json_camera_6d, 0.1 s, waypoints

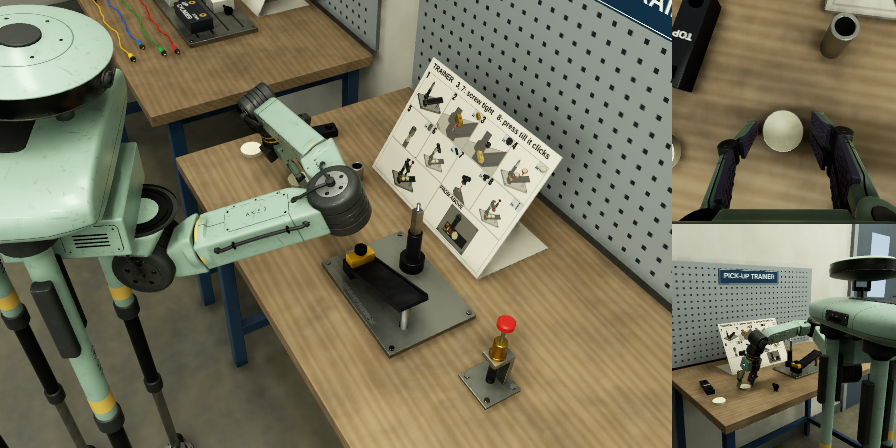R -88 -121 1589, 29 52 80, 59 56 -58, 66. Base. Camera 1037, 1 -73 -69
{"arm": {"position": [-0.088, -0.121, 1.589], "rotation": [0.754, -0.642, 0.140, 0.589, 0.565, -0.578], "gripper": 0.066}, "base": [0.000, 0.000, 0.000]}

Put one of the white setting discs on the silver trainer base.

{"arm": {"position": [-0.088, -0.119, 1.591], "rotation": [0.759, -0.636, 0.140, 0.582, 0.567, -0.583], "gripper": 0.066}, "base": [-0.001, 0.000, 0.000]}
